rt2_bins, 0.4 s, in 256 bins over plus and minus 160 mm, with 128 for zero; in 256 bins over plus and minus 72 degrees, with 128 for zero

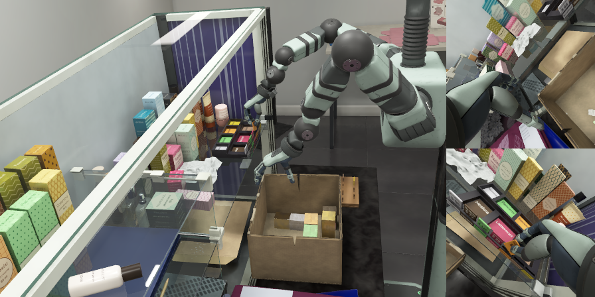R 580 -167 367, -6 16 -99, 100 5 -5, 0, tips 13 33 104, 18 45 105, 3 43 106, -10 39 103. L 436 225 368, 1 0 -100, -100 -1 -1, 81, tips 13 10 103, 18 -89 104, 3 -89 105, -11 -90 102. Base. Camera 221 1354 1093, 27 -84 -46, -96 -25 -11

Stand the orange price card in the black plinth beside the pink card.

0 128 128 122 126 125 137 255 128 128 128 128 128 128 128 128 128 128 128 128 128 128 128 128 128 128 0 128 128 128 128 128 128 128 128 128 128 128 128 128 128 128
